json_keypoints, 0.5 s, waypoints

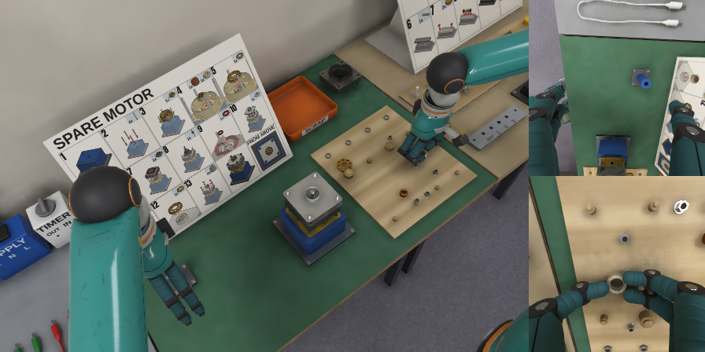R 441 -335 8, 0 0 -100, 24 97 0, 15, tips 0 -17 130, 12 14 131, -12 14 131. L 596 225 172, 0 0 -100, 97 -25 0, 126, tips 0 76 146, 12 -74 147, -12 -74 147. Base. Camera 277 262 778, 44 -36 -82, -75 -65 -11
{"right": {"points": [441.7, -334.3, 128.0, 437.1, -351.4, 8.0, 445.4, -317.7, 7.9], "thumb": [0.0, -17.4, 130.2], "index": [11.5, 14.4, 131.1], "middle": [-11.5, 14.5, 131.1]}, "left": {"points": [596.5, 224.8, 291.6, 666.6, 206.5, 171.2, 525.2, 243.3, 171.9], "thumb": [0.0, 75.7, 145.8], "index": [11.5, -74.1, 146.6], "middle": [-11.5, -73.9, 146.6]}, "base": [0.0, 0.0, 0.000]}

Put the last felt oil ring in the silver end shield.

{"right": {"points": [441.3, -335.2, 152.2, 438.6, -344.2, 32.1, 443.4, -324.8, 32.2], "thumb": [0.0, -13.7, 128.6], "index": [11.5, 11.4, 129.9], "middle": [-11.5, 11.5, 129.9]}, "left": {"points": [596.5, 224.9, 291.6, 666.4, 206.6, 171.3, 525.4, 243.3, 172.0], "thumb": [0.0, 75.6, 145.9], "index": [11.5, -74.0, 146.7], "middle": [-11.5, -73.8, 146.7]}}
